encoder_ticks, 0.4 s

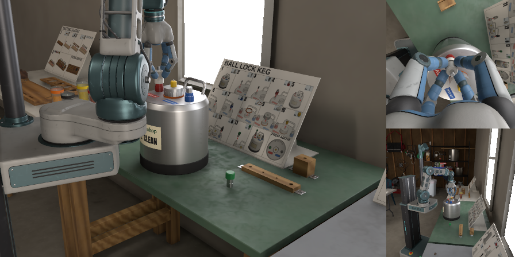R joints 54 -113 9 100 3 65 107, 363 194 277, 7 8 -99, 63 -77 -1, 22, tips 0 -20 157, 23 0 158, 0 21 157, -19 0 156. Torso joints 592. Base. Camera -64 -1020 554, 39 86 -34, 91 -41 1
2658,758,2151,3188,2086,2784,3269,22,0,-20,157,23,0,158,0,21,157,-19,0,156,592,0,0,2048

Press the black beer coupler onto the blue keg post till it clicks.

2632,754,2106,3151,2103,2836,3272,41,0,-31,158,31,0,158,0,31,157,-31,0,157,592,0,0,2048
